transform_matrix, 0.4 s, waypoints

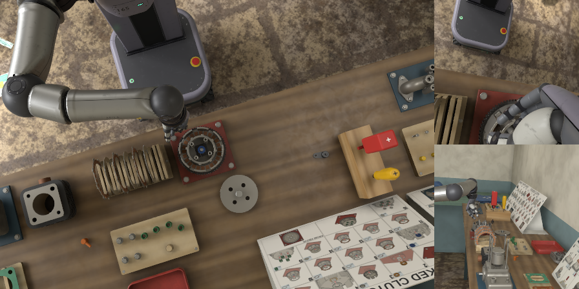R 467 -1 145, 54 -38 -75, -54 52 -66, 5, tips 12 27 105, 13 53 106, 6 36 62, -8 34 55. Base. Camera 630 71 1122, -11 3 -99, 30 96 0
matrix: -0.643 -0.541 0.542 0.467 -0.762 0.521 -0.385 -0.001 -0.074 -0.660 -0.747 0.145; gripper: 0.005; thumb: 0.012 0.027 0.105; index: 0.013 0.053 0.106; middle: 0.006 0.036 0.062; ring: -0.008 0.034 0.055
base: 0.000 0.000 0.000

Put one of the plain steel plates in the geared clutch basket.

matrix: -0.879 -0.415 0.235 0.488 -0.473 0.818 -0.326 -0.038 -0.057 -0.398 -0.916 0.145; index: 0.012 0.053 0.106; middle: 0.005 0.036 0.062; ring: -0.008 0.034 0.054
